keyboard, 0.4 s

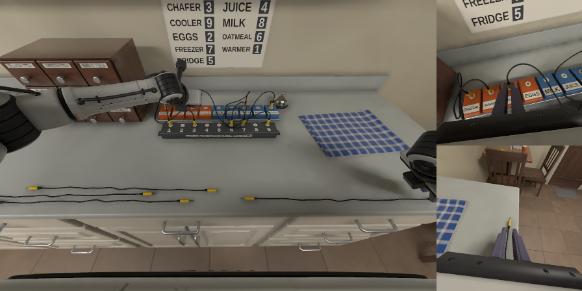R 578 403 170, 70 71 0, -1 0 -100, 17. L -114 390 555, 5 69 72, 100 0 -8, 9. Base. Head 0 50. Camera 452, 0 77 64, 100 0 0

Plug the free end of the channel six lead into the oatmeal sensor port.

L> f9 x9
